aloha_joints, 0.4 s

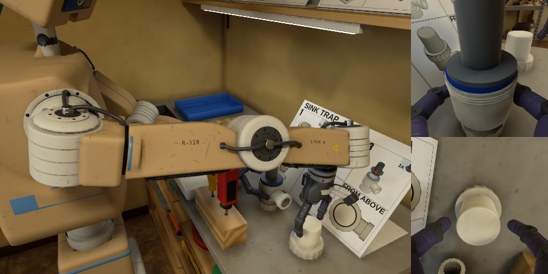R joints 78 11 -20 10 -82 -68 -120, 522 -297 85, -1 0 -100, -96 -27 1, 73, tips 0 -45 146, 0 45 146. L joints 42 -5 -46 41 -26 9 108, 537 -114 60, 46 -85 -26, -88 -48 0, 61, tips 0 42 146, 0 -36 146. Torso joints 571. Base. Camera 64 -688 624, 36 81 -47, 91 -41 -1
[0.734, -0.085, -0.811, 0.720, -0.449, 0.151, 1.878, 0.49, 0.000, 0.042, 0.146, 0.000, -0.036, 0.146, 1.359, 0.186, -0.351, 0.172, -1.432, -1.186, -2.094, 0.58, 0.000, -0.045, 0.146, 0.000, 0.045, 0.146, 0.571, 0.000, 0.000, 0.000]

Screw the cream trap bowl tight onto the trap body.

[0.735, -0.086, -0.812, 0.716, -0.449, 0.155, 1.877, 0.37, 0.000, 0.009, 0.138, 0.000, 0.010, 0.128, 1.260, 0.194, -0.312, 0.248, -1.346, -1.207, -2.164, 0.58, 0.000, -0.046, 0.146, 0.000, 0.045, 0.146, 0.572, 0.000, 0.000, 0.000]
